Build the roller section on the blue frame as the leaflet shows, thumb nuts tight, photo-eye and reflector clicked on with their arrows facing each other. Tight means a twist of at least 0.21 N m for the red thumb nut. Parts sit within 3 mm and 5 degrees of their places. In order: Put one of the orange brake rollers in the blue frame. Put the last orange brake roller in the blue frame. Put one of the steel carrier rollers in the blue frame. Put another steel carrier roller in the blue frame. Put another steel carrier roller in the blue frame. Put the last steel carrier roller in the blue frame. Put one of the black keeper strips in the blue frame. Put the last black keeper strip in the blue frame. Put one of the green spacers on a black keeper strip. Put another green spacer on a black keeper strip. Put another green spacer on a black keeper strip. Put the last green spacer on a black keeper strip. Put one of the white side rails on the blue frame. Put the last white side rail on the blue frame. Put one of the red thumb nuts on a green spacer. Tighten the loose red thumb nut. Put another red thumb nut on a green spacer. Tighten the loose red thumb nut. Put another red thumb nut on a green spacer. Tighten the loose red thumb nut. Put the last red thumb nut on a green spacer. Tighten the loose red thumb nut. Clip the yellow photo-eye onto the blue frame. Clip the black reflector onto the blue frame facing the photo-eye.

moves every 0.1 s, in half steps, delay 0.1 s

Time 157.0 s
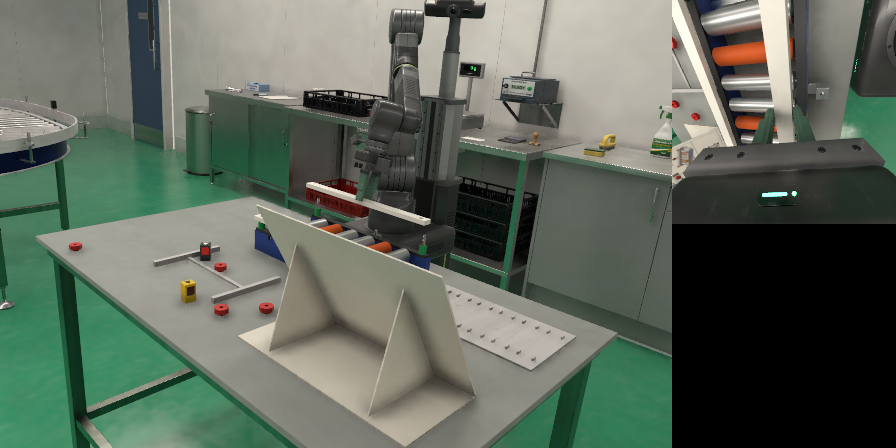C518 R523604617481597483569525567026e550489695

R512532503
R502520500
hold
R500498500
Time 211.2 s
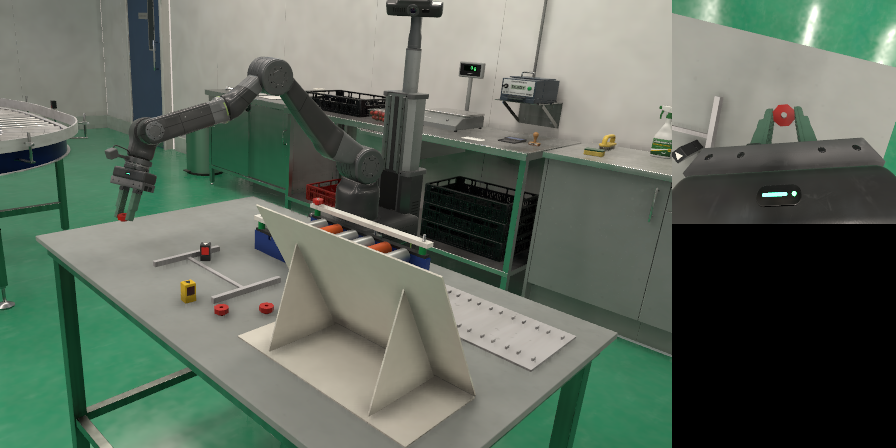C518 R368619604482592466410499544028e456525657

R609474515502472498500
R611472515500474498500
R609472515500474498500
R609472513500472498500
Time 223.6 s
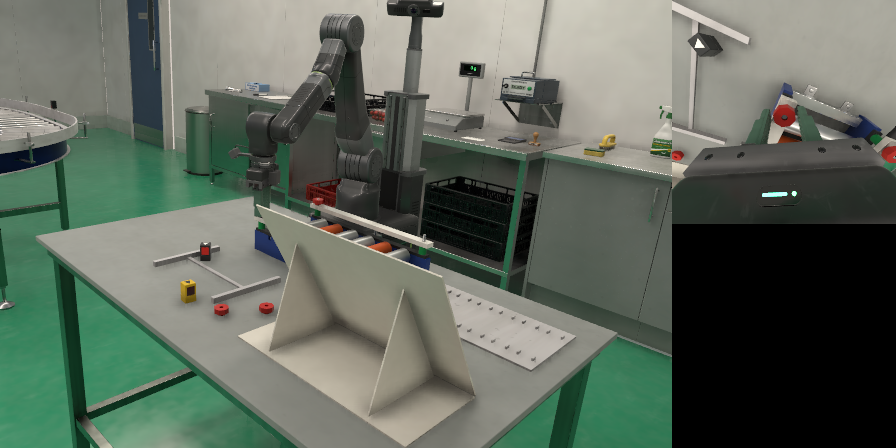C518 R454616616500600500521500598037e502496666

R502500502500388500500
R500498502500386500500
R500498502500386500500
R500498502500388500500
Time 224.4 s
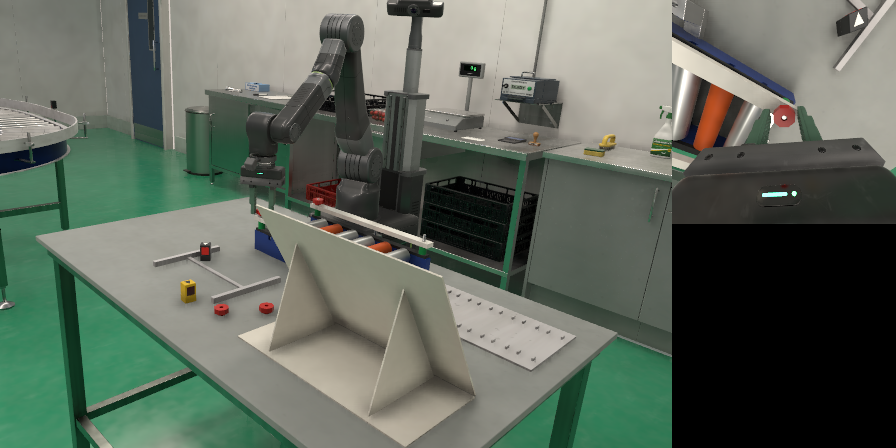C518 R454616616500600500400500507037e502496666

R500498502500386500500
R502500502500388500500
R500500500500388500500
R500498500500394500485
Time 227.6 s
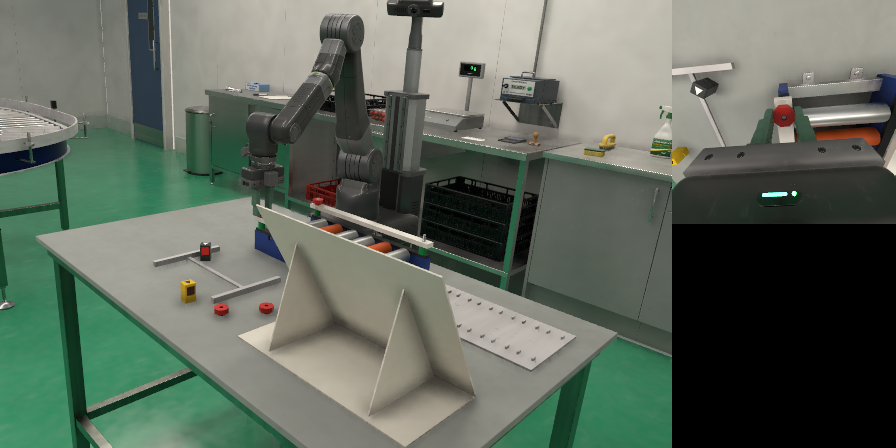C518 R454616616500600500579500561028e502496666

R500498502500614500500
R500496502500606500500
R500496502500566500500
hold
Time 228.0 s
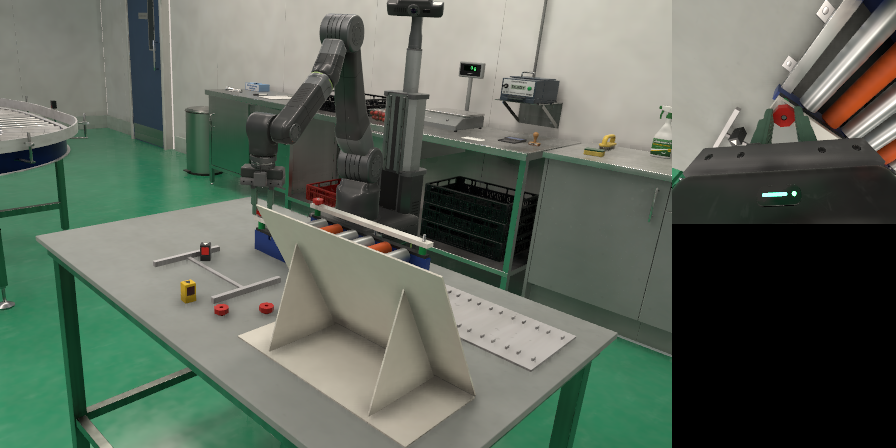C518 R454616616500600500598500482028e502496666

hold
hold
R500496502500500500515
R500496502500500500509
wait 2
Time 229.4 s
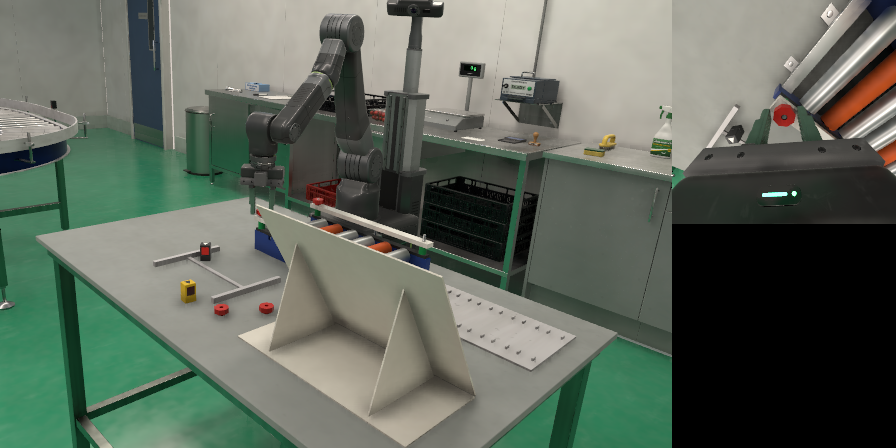C518 R454616616500600500600500497037e502496666

R502498502500388498500
R500500502500388498500
R500500502500386500500
R502498502500386500500
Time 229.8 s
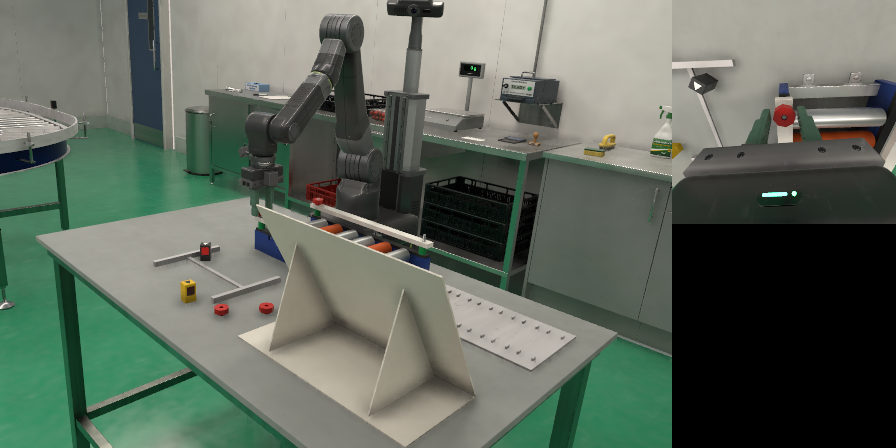C518 R454616616500600500560500580037e502496666

R502498502500388500500
R500498500498388500500
R500498502500388500500
R500498502500388500500
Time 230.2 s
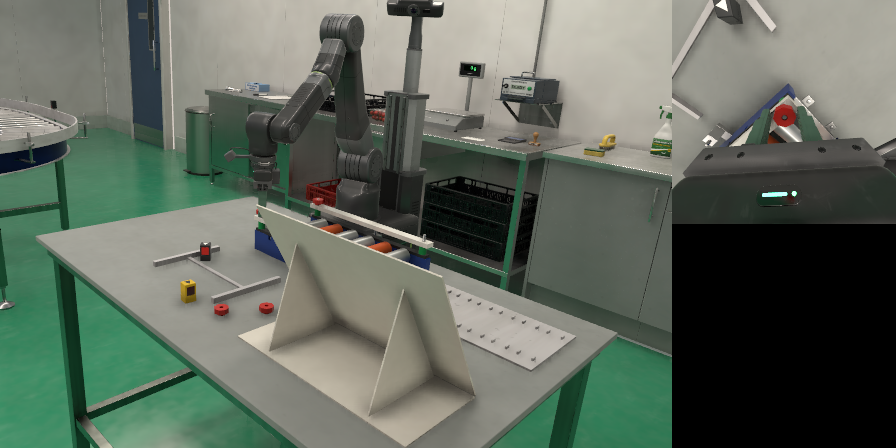C518 R454616616500600500479500598037e502496666

R502500502500386500500
R500500502500386500500
R500498502500388500500
R500498502500388500500
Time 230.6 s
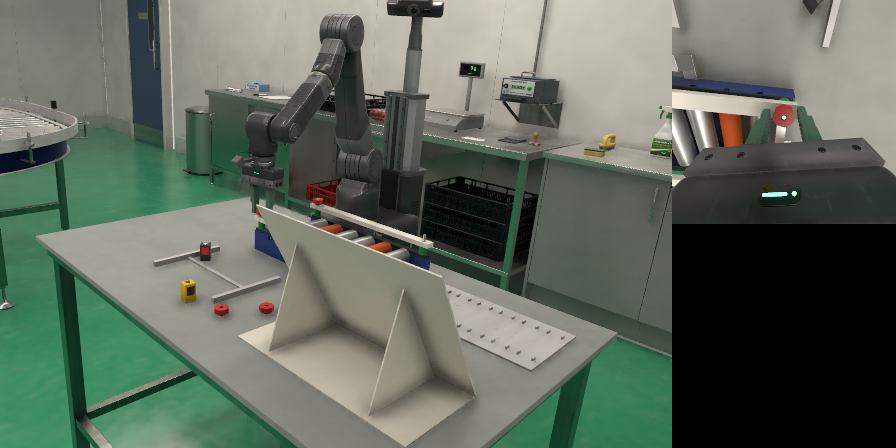C518 R454616616500600500412500548037e502496666

R502500502500386500500
R502500502500386500500
R500498502500388500500
R500498502500388500500
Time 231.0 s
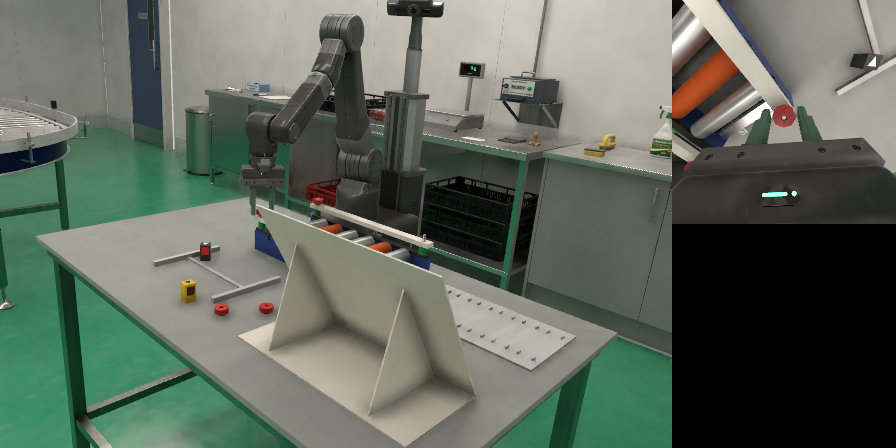C518 R454616616500600500406500465037e502496666

R500498500498388500500
R502500500498388500500
R502498502500412500485
R500498502500458500500
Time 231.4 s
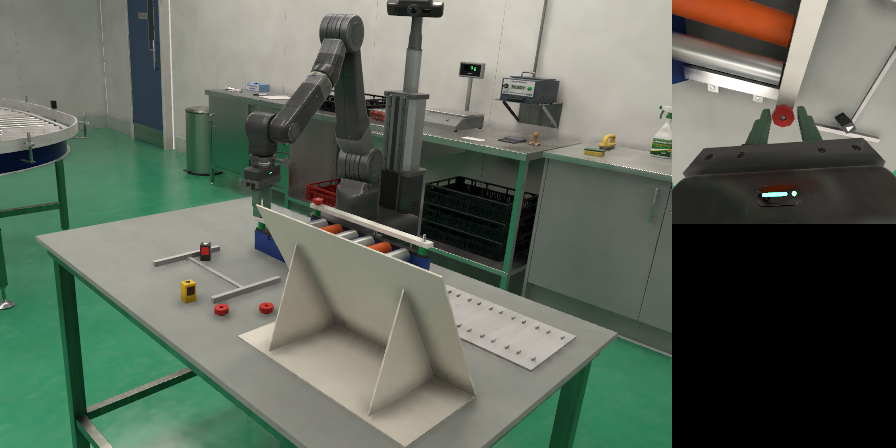C518 R454616616500600500463500407037e502496666

hold
R500500502
R502500500500500502500
hold
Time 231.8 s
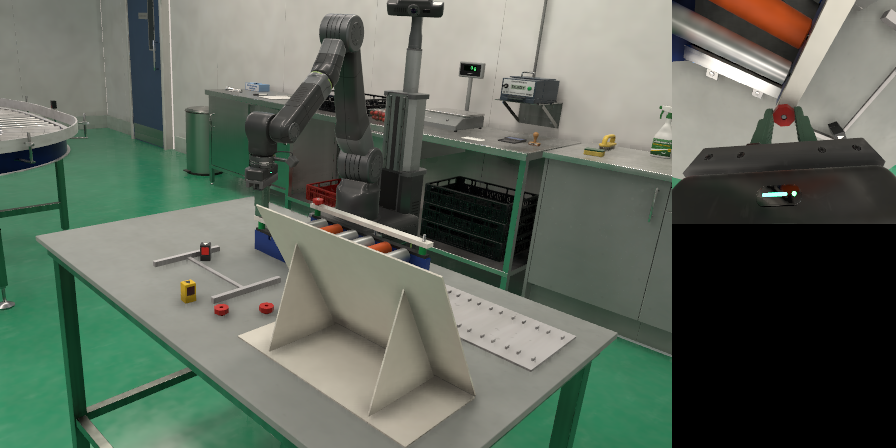C518 R454616616500600500472500404028e502496666

R502500500500526500500
R500500500500572500500
R500500500500602500500
R500500500500612500500
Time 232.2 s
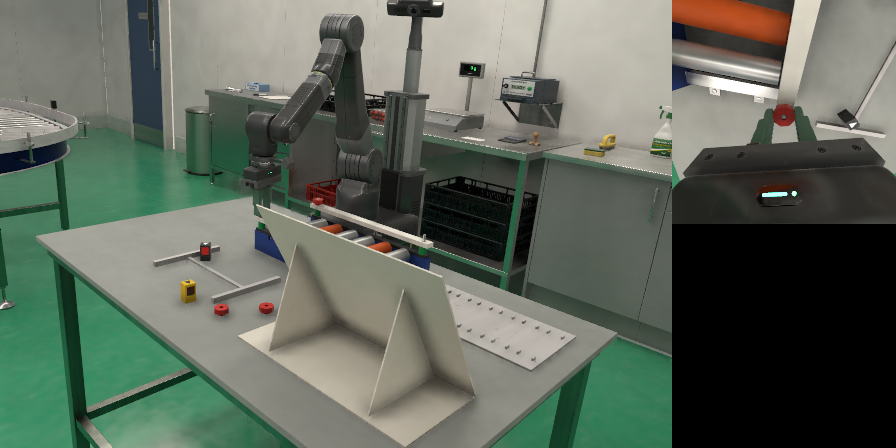C518 R454616616500600500442500419028e502496666

R500500500500614500500
R500500500500614500500
R500498500500614500500
R500498500500614500500
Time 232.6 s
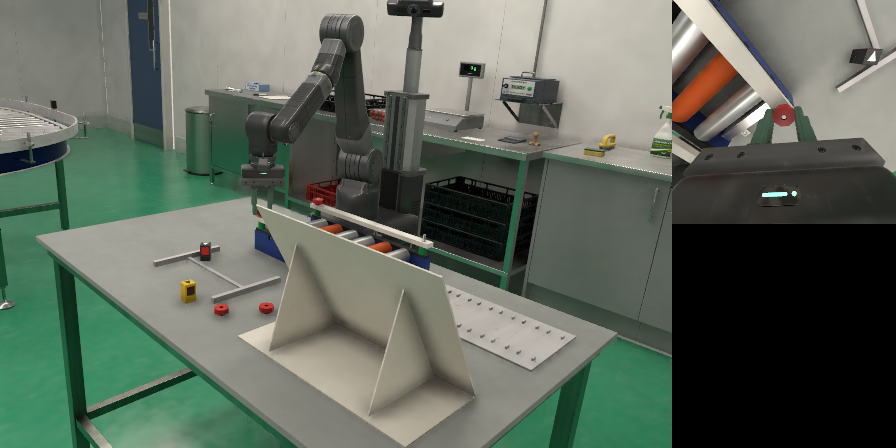C518 R454616616500600500400500490028e502496666

R500498500500616500500
R500498500500616500500
R500498500500614500500
R500498500500614500500
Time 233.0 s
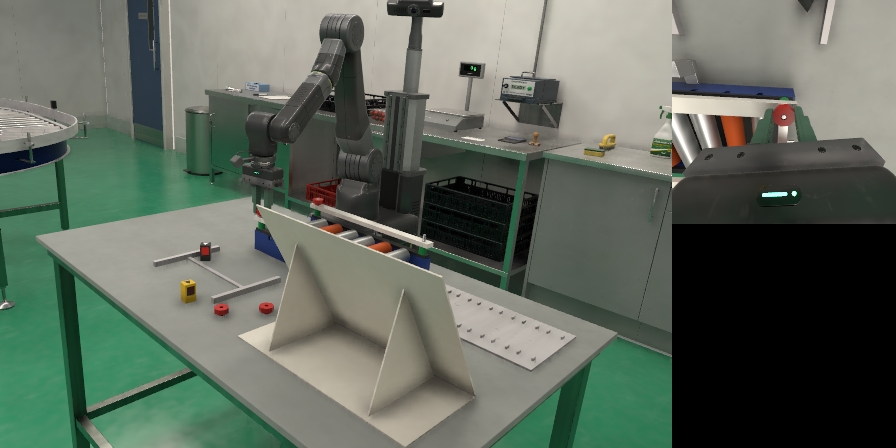C518 R454616616500600500428501569028e502496666

R500498500500614500500
R500498500502614500500
R500498500502612500500
R500498500500612500500
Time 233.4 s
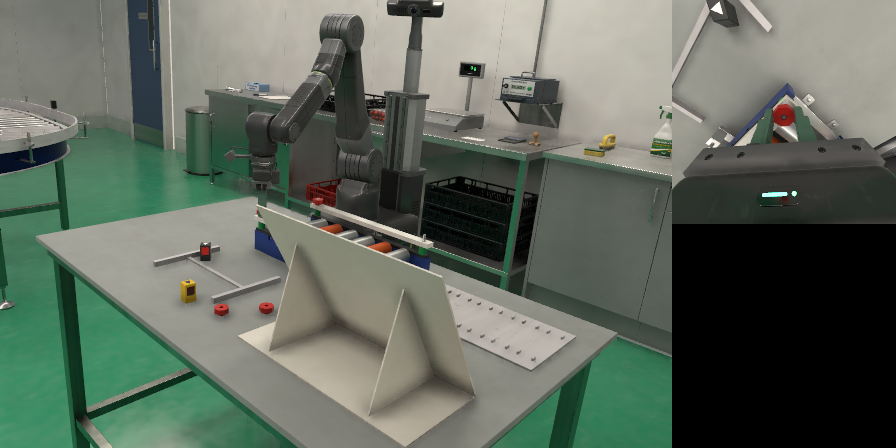C518 R454616616500600500505500600028e502496666

R500498500500614500500
R500498502500614500500
R500498502500612500500
R500498502502612500500
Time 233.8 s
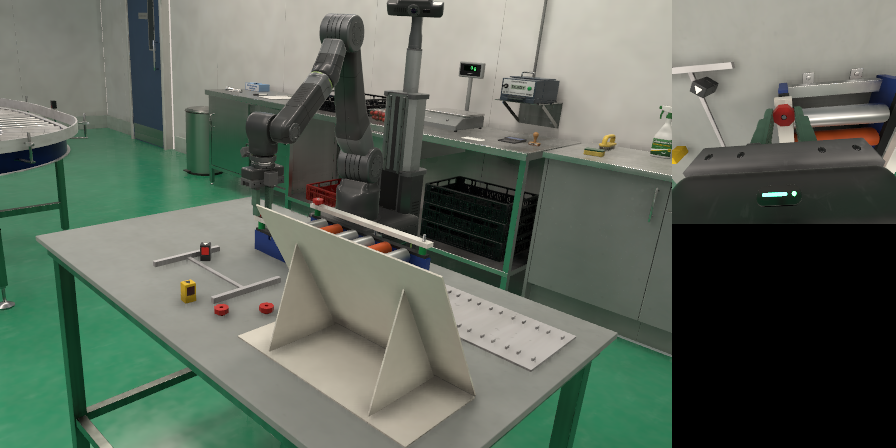C518 R454616616500600500579500562028e502496666

R500498502502614500500
R500498502500614500500
R500498502500588500500
R500498502500542500500
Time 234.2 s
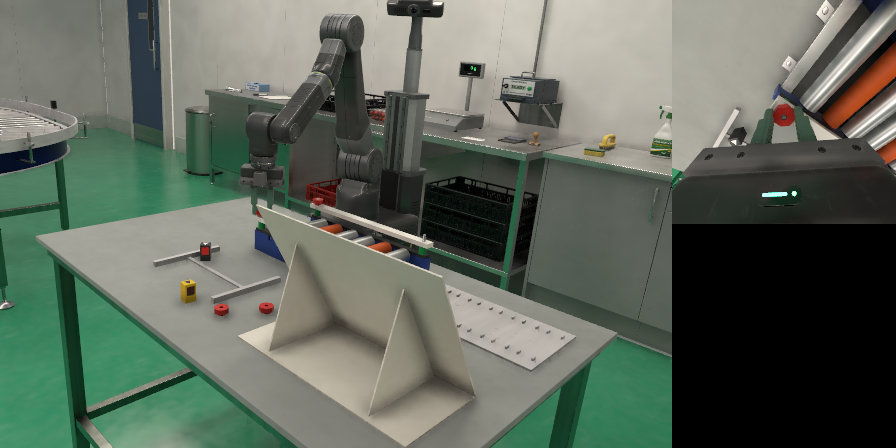C518 R454616616500600500599500483028e502496666

hold
hold
R500498502500500500514
R500498502500500500509
hold
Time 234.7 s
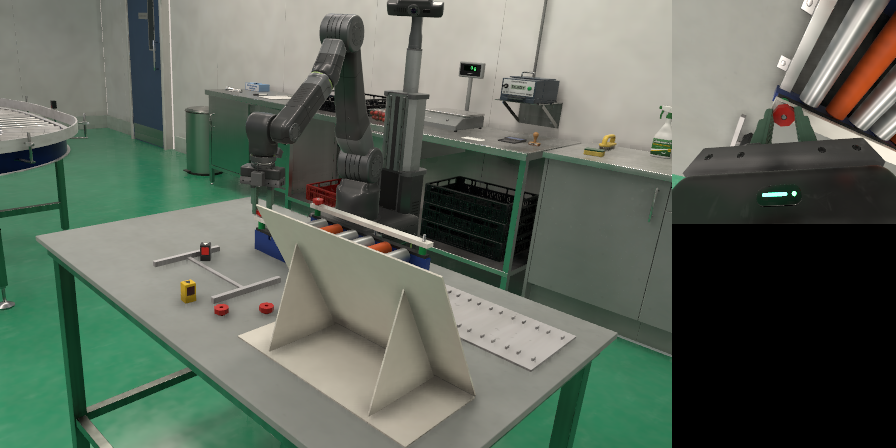C518 R454616616500600500596500473028e502496666

hold
R502498502500492500500
R502498502500452500500
R502500502500410500500
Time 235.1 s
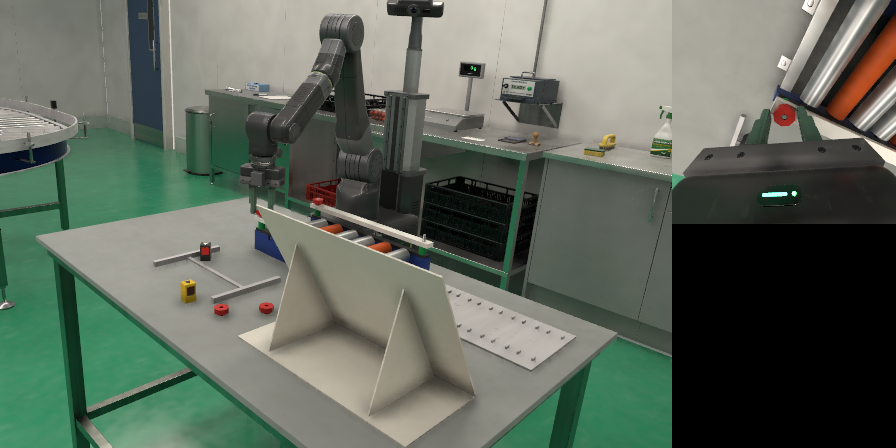C518 R454616616500600500597500475037e502496666

R500500502500390500500
R500498500500388500500
R500498500500388500500
R502500502500386500500
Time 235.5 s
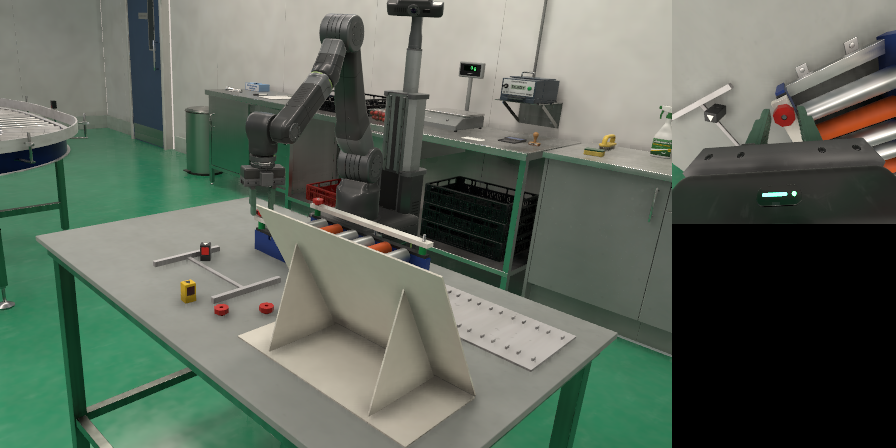C518 R454616616500600500587500549037e502496666

R502500502500386500500
R502498502500388500500
R500498502500388500500
R500498502500386500500
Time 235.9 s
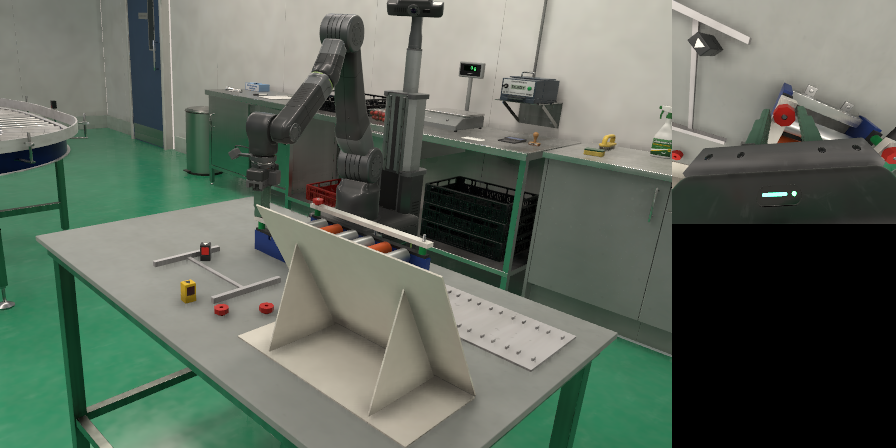C518 R454616616500600500520500598037e503496666

R500498502500386500500
R500498502500388500500
R500500502500388500500
R502500502500388500500
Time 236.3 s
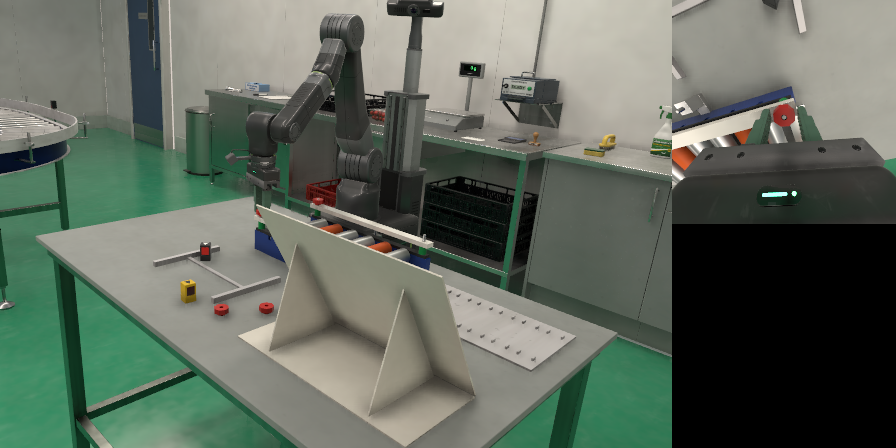C518 R454615616500600500439500579037e502496666

R502500502500388500500
R502498502500386500500
R500498502500386500500
R500498502500388500500
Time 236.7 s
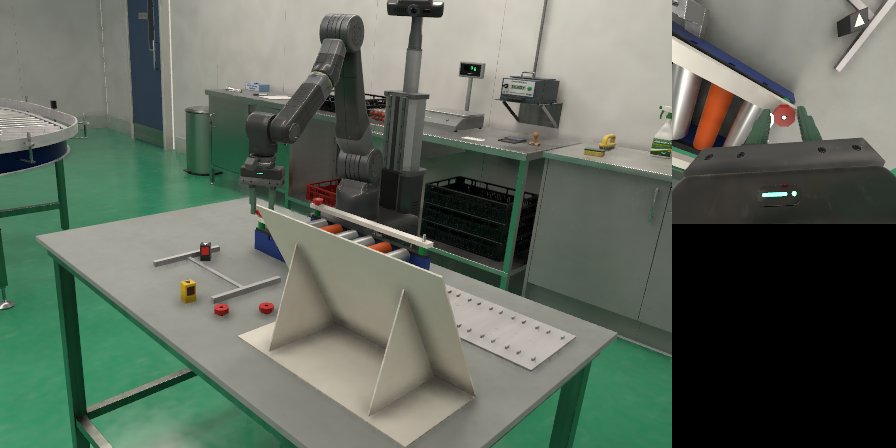C518 R454616616500600500400500506037e502496666

R500500502500388500500
R500500500500388500500
R500498500500388500500
R502498502498394500485
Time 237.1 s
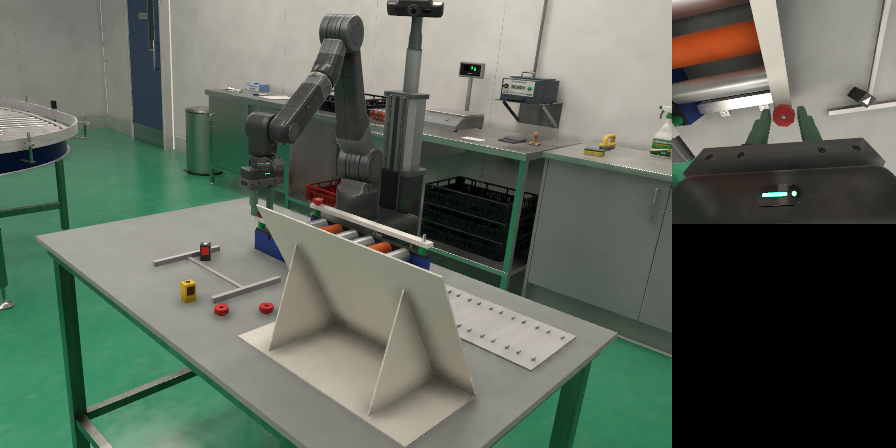C518 R454616616500600500430501429037e502496666

R502498502498434500500
R500498502500478502500
hold
R500500500500500500500
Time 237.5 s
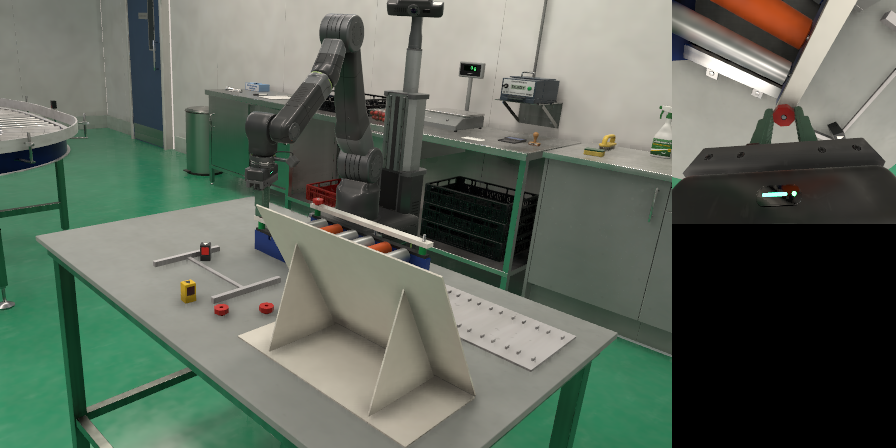C518 R454616616500600500473500404029e502496666

hold
R500500500500508500500
R500500500500548500500
R500500500500590500500
R500500500500610500500
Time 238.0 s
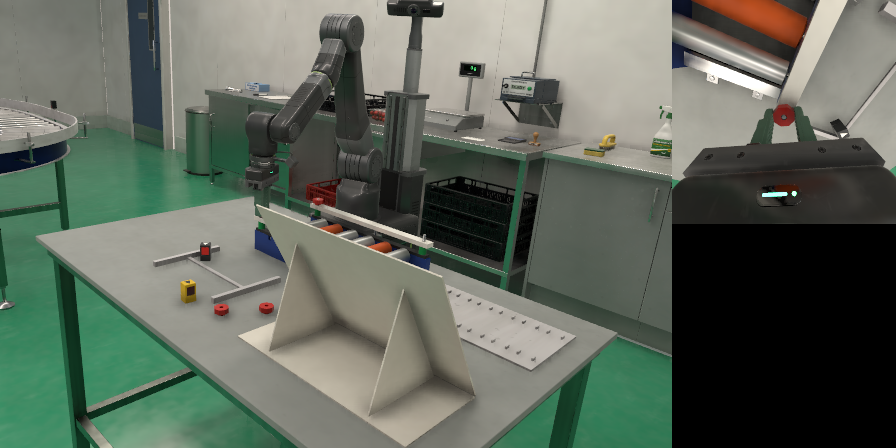C518 R454616616500600500459500409028e502496666

R500500502500614500500
R500498502500614500500
R500498502500614500500
R500498502500614500500
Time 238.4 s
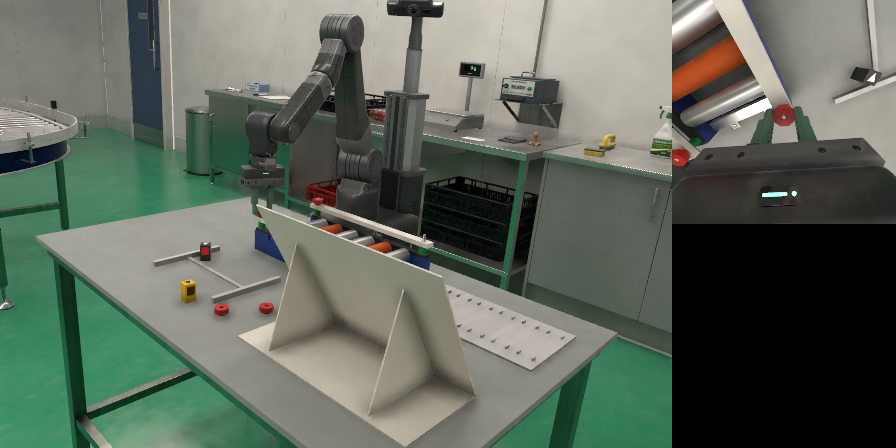C518 R454616616500600500405500469028e502496666

R500498500500614500500
R500498500500612500500
R500498500500612500500
R500498500500614500500
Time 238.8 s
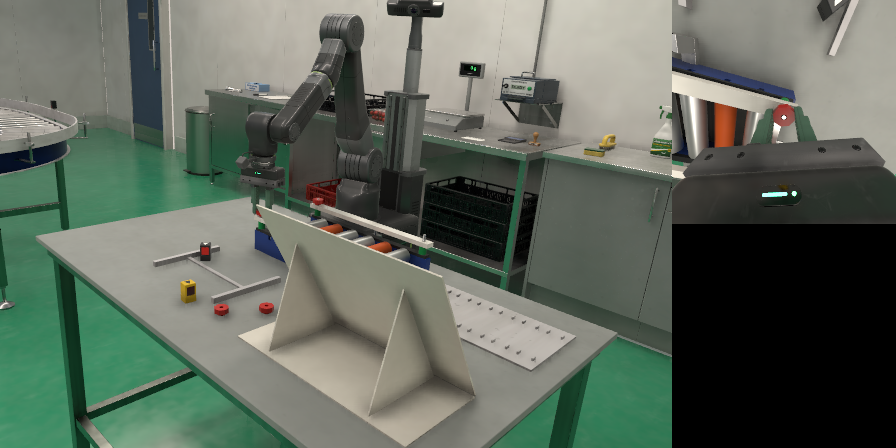C518 R454616616500600500414500552028e502496666

R500498500500614500500
R500498500500612500500
R500498500500612500500
R500498500500614500500
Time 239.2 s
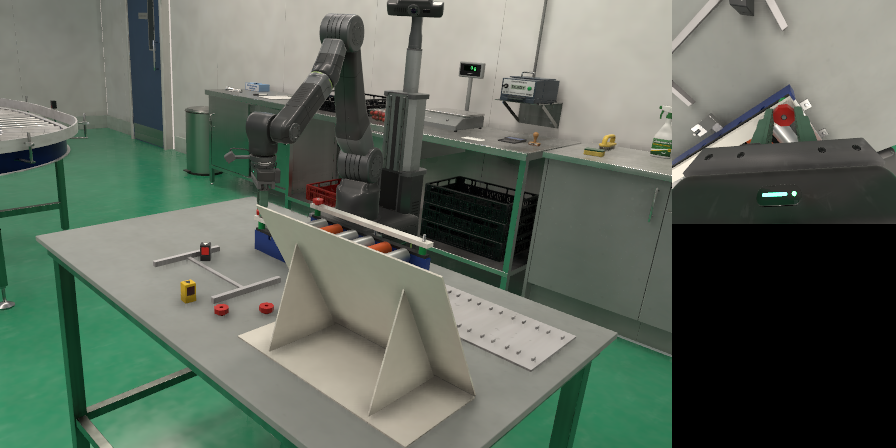C518 R454616616500600500483500599028e502496666

R500498500500614500500
R500498500500612500500
R500498500500612500500
R500498500500614500500
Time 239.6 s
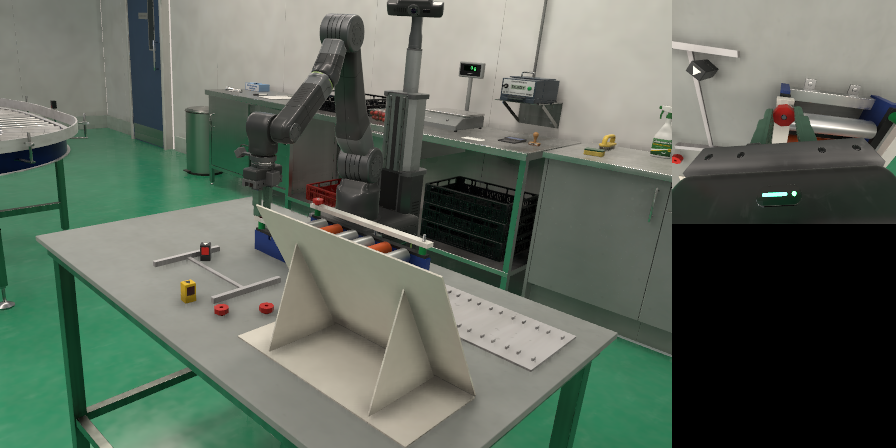C518 R454616616500600500564500577028e502496666

R500498500500614500500
R500498500500612500500
R500498500500604500500
R500498500500566500500
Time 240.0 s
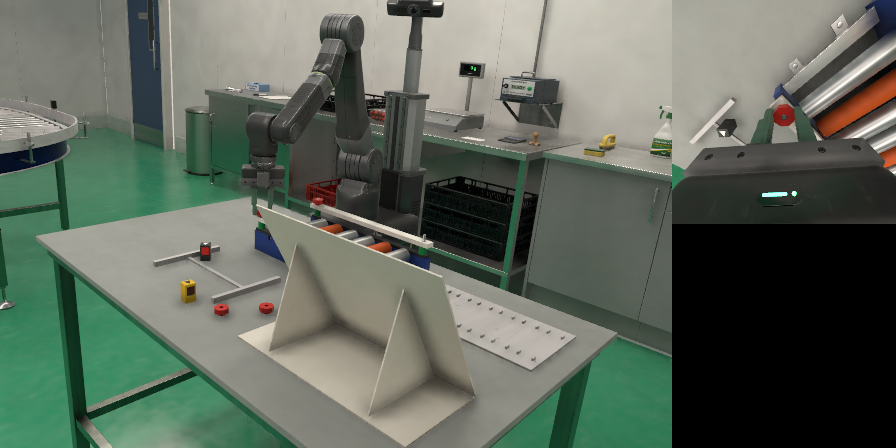C518 R454616616500600500600500503028e502496666

hold
hold
R500498500500500500500
hold
R500498500500500500514
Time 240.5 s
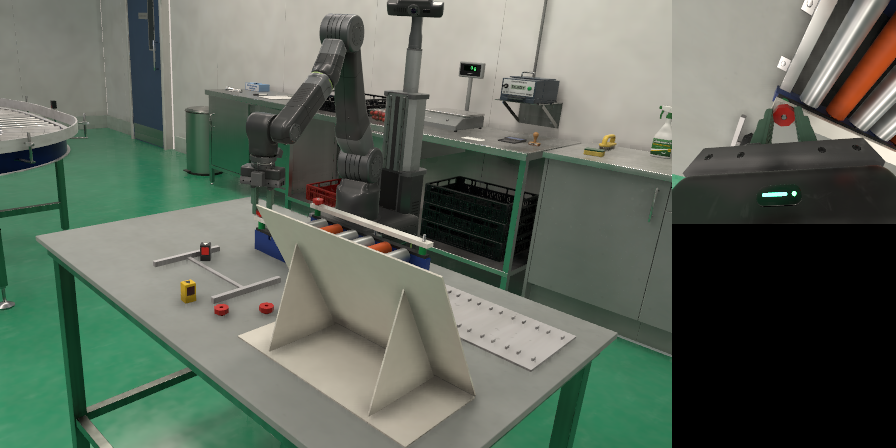C518 R454616616500600500596500473028e502496666

R500498500500500500509
hold
hold
R502498502500490500500
R502498502500450500500
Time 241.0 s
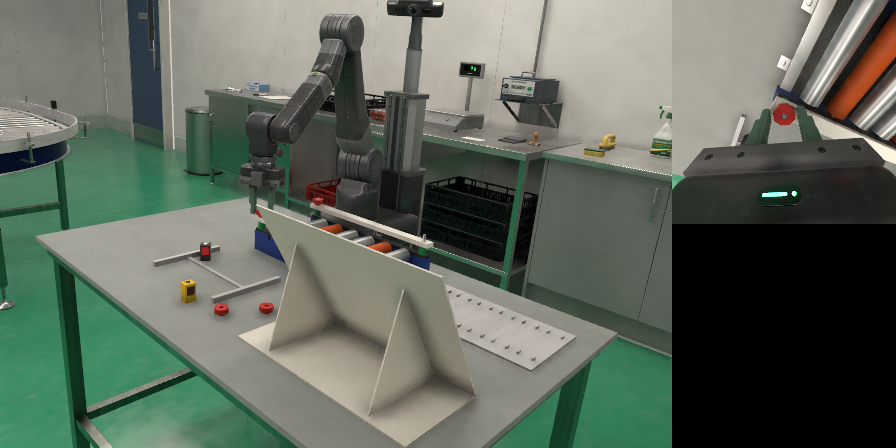C518 R454616616500600500596500474037e502496666

R502498502500410500500
R500500502500392500500
R500500502500388498500
R500498502500386498500
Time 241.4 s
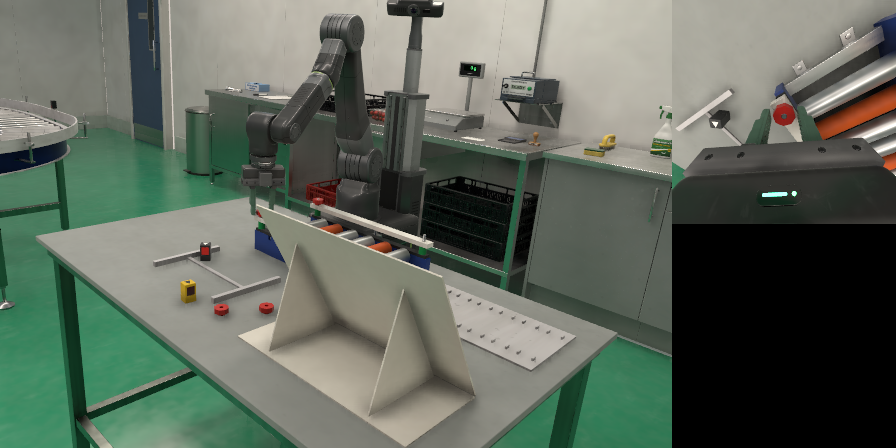C518 R454616616500600500592500539037e503496666

R500498502500386500500
R502498502498388500500
R502500502500388500500
R500500502500388500500
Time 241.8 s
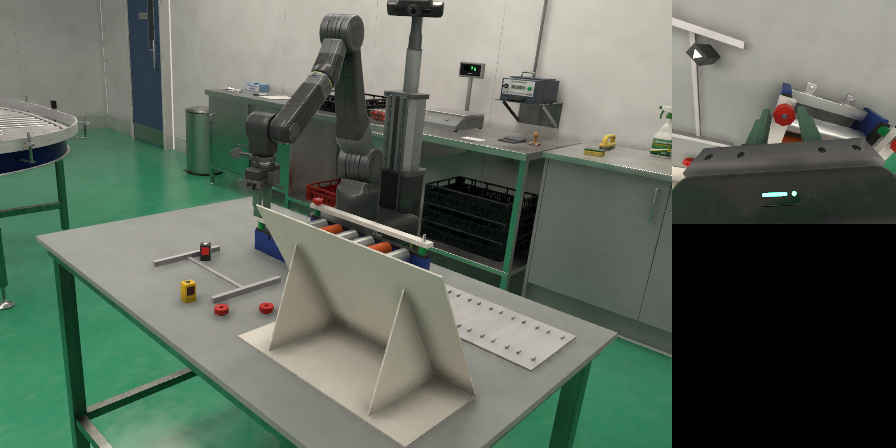C518 R454615616500600500531500595037e502496666

R500500502500386500500
R500498502500386500500
R502498502500388500500
R502498502500388500500
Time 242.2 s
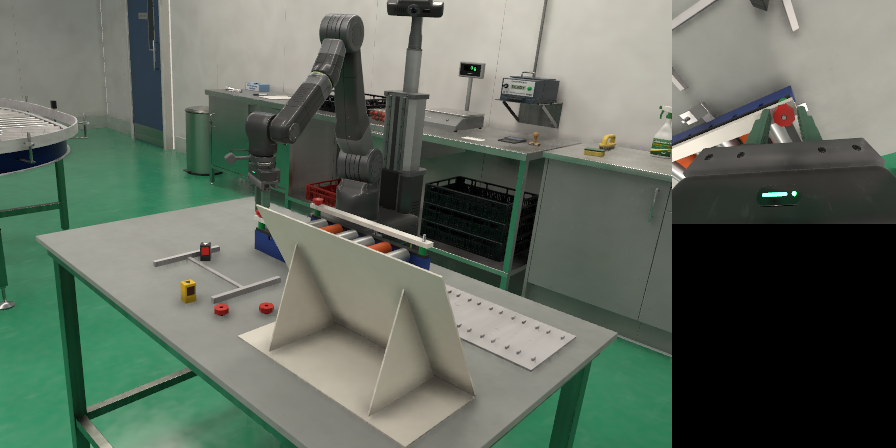C518 R454616616500600500448500585037e502496666

R500498502500388500500
R500498502500386500500
R500500502500386500500
R502500502500388500500
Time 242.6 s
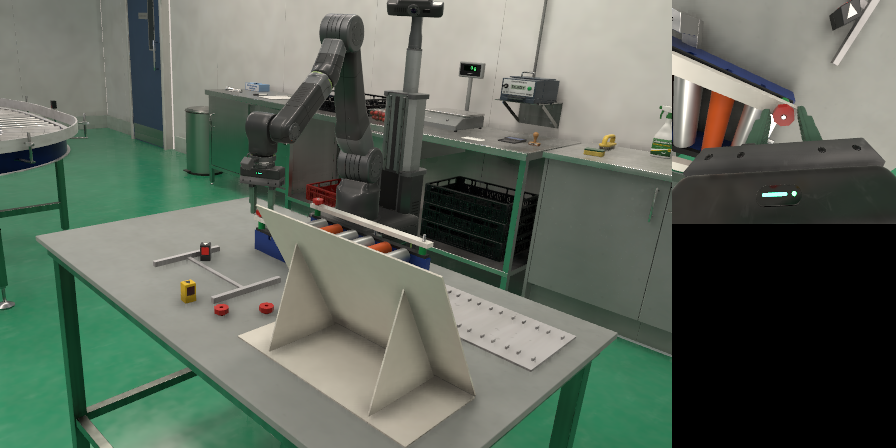C518 R454615616500600500401500516037e502496666

R502498502500388500500
R500498502500388500500
R500498500500388500500
R500500500500386500500
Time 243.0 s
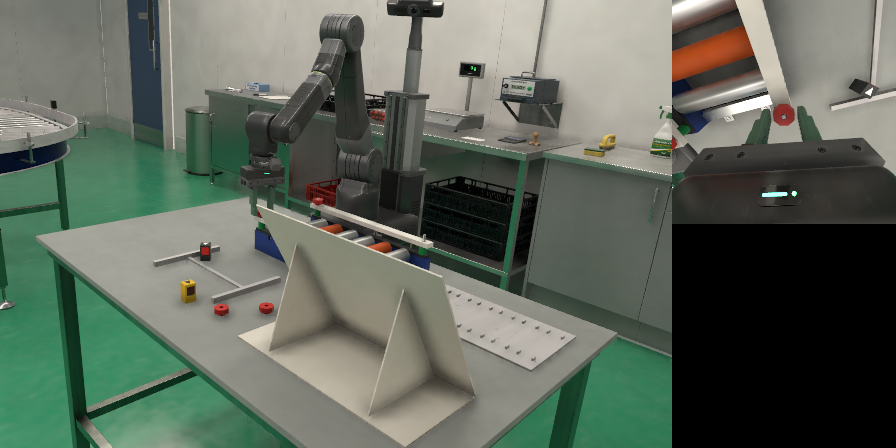C518 R454616616500600500423500437037e502496666

R502500502498394500485
R502498502498434500500
R500498502
hold
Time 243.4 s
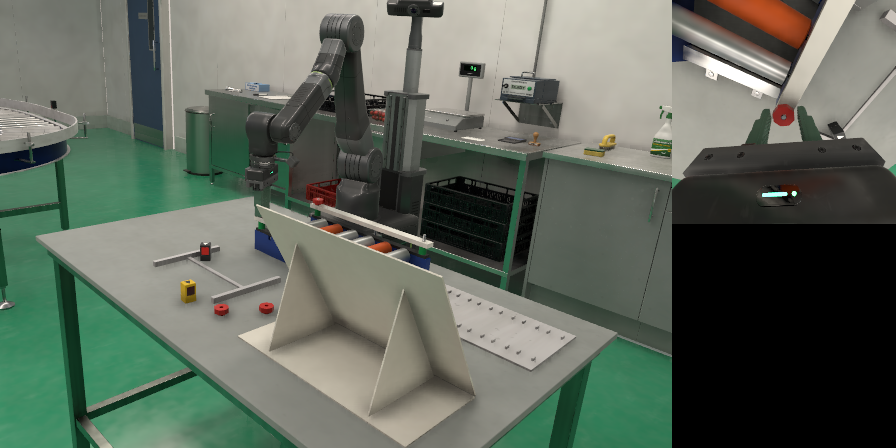C518 R454615616500600500474500404036e502496666

R500500500500500500500
hold
R500500500500508500500
R500500500500548500500
R500500500500590500500
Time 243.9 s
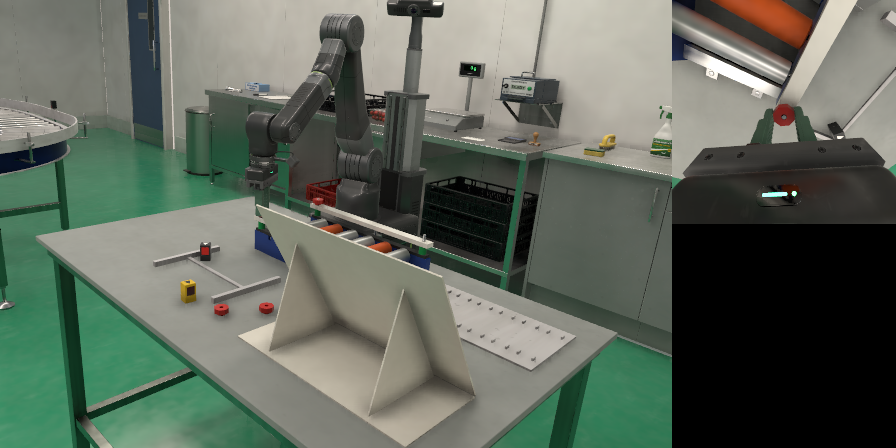C518 R454615616500600500472500404028e502496666

R500500502500610500500
R500500502500614500500
R500500502500614500500
R500500502500612500500
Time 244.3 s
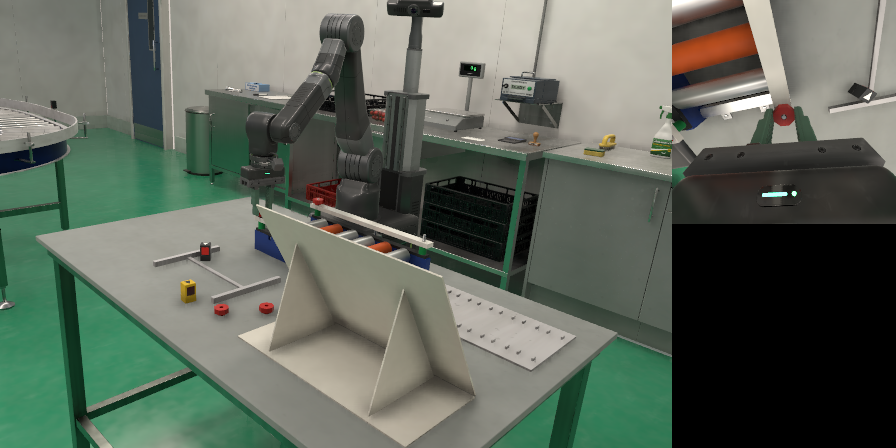C518 R454616616500600500414500450028e502496666

R500498502500612500500
R500498502500612500500
R500498502500612500500
R500498502500612500500
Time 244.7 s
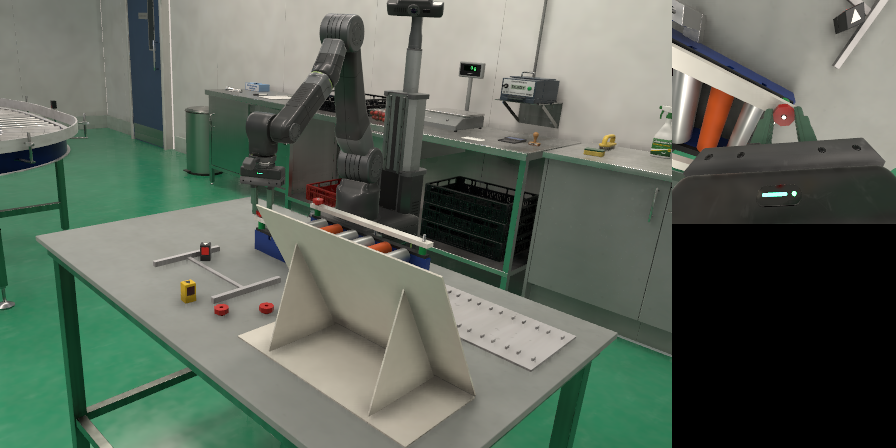C518 R454616616500600500405500532028e502496666

R500498500500612500500
R500498500500614500500
R500498500500614500500
R500498500500612500500
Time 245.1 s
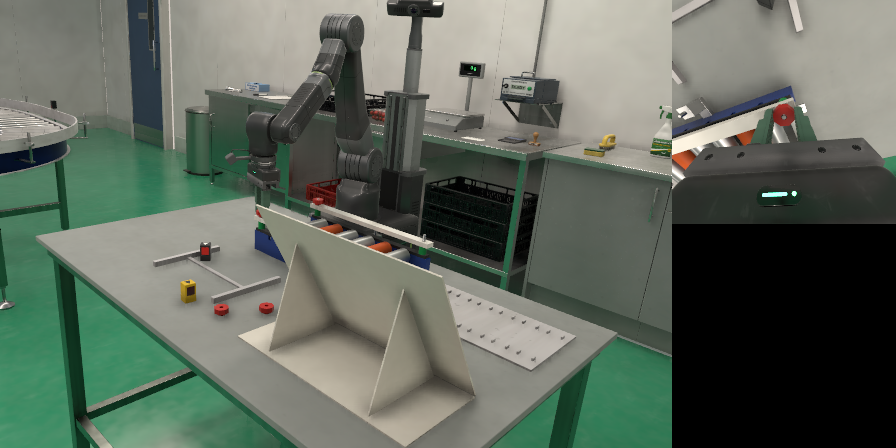C518 R454616616500600500462500592028e502496666

R500498500500612500500
R500498500500612500500
R500498500500612500500
R500498500500612500500
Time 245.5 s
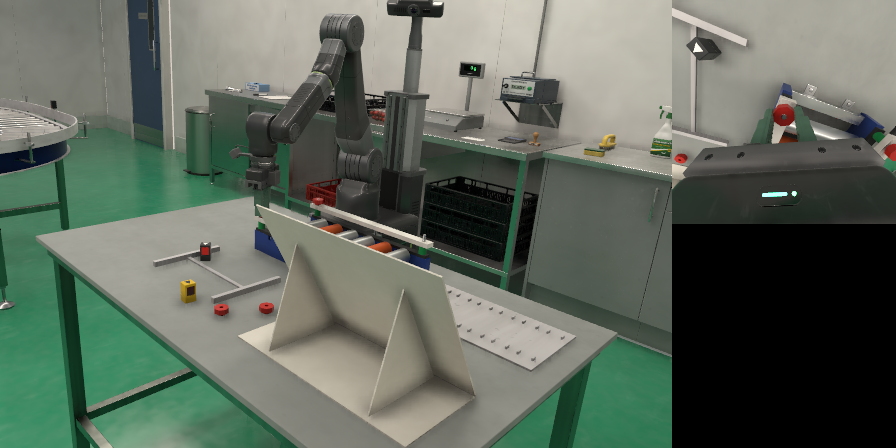C518 R454616616500600500544500590028e502496666

R500498500500614500500
R500498500500608500500
R500498500500568500500
R500498502498526500500
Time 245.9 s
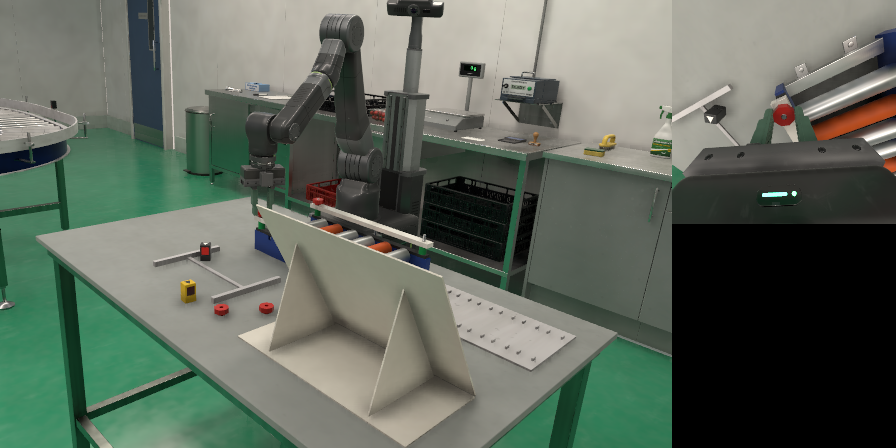C518 R454616616500600500596500529030e502496666

hold
R500498502500504500500
hold
hold
R500498502500504500515
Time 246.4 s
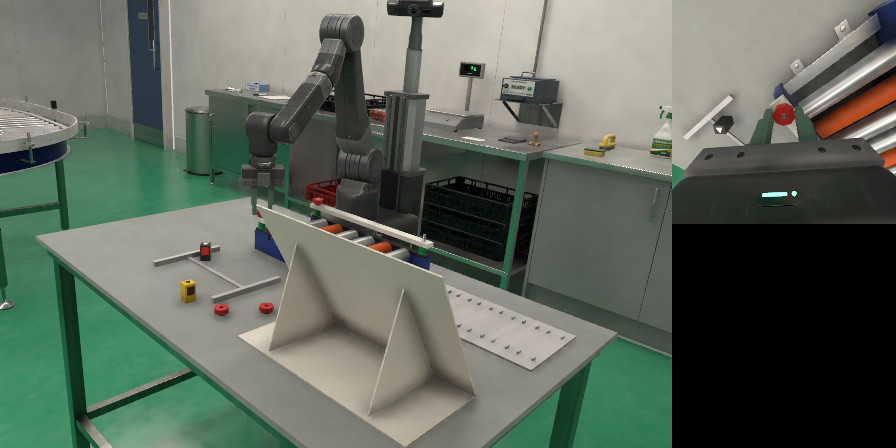C518 R454616616500600500598500519030e502496666

R500498502500502500511
hold
hold
hold
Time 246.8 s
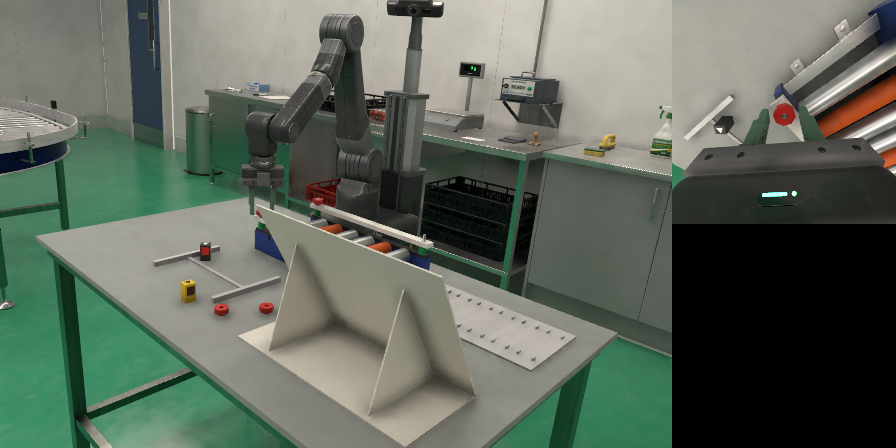C518 R454616616500600500598500519041e502496666

hold
R502496502
R502480500
R500464498500496500500
R500460492498490500500
